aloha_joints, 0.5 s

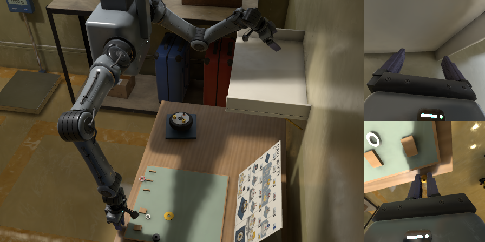R joints 51 95 -127 99 -15 -5 -86, 95 -588 29, 0 0 -100, -10 -99 0, 17. L joints 46 12 -18 97 -28 -107 42, 663 243 462, 59 38 -71, -22 92 31, 94. Torso joints 619. Base. Camera 529 -1406 1459, -14 71 -69, 98 18 -2
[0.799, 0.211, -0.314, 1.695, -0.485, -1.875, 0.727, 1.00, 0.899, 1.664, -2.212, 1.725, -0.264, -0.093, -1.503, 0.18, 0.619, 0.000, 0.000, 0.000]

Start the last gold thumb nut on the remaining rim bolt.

[0.800, 0.208, -0.310, 1.693, -0.495, -1.877, 0.732, 1.00, 0.837, 1.830, -1.976, 2.082, -0.466, -0.292, -1.596, 0.08, 0.618, 0.000, 0.000, 0.000]
